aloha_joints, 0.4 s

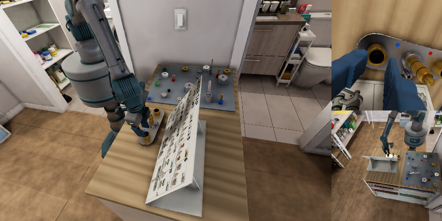R joints 44 49 97 11 40 -50, 452 -357 78, 1 16 -99, 4 99 16, 29. Torso joints 305. Base. Camera 694 -761 615, -23 68 -70, 97 24 -8
[0.760, 0.860, 1.695, 0.199, 0.699, -0.879, 0.33, 0.305, 0.000, 0.000, 0.000]

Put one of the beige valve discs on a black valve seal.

[0.697, 0.747, 1.783, 0.202, 0.718, -0.826, 0.33, 0.305, 0.000, 0.000, 0.000]
